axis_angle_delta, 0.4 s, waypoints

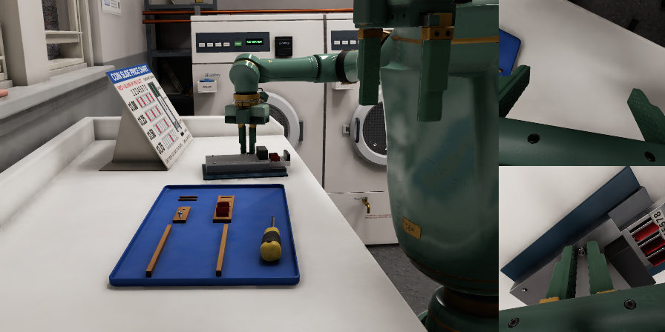R 319 -552 52, -1 0 -100, -84 54 1, 14. L 370 293 286, 0 0 -100, 0 100 0, 110. Base. Camera 646 770 355, -23 -94 -25, -97 25 -2

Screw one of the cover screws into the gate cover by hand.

right position: 0.0 0.0 0.0; rotation: 0.00 0.00 1.00 49.8
left position: 0.0 0.0 0.0
